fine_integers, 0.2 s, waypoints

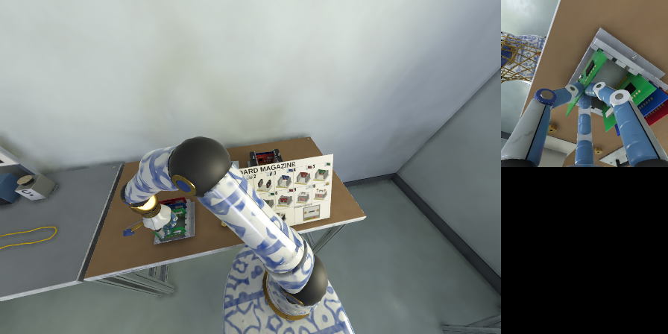R 348 381 933, -1 0 -100, 100 -3 -1, 1, tips 0 -10 147, 7 4 147, -7 4 147. Base. Camera 16 132 1595, 64 -16 -75, -24 -97 0
34843,38096,93272,-22499,-21816,39,121,0,-966,14718,662,437,14702,-692,443,14696,0,0,0

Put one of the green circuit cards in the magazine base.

34867,38116,93285,-22498,-21817,39,643,0,826,13706,-1093,-668,13351,1365,-802,13236,9,-5,0
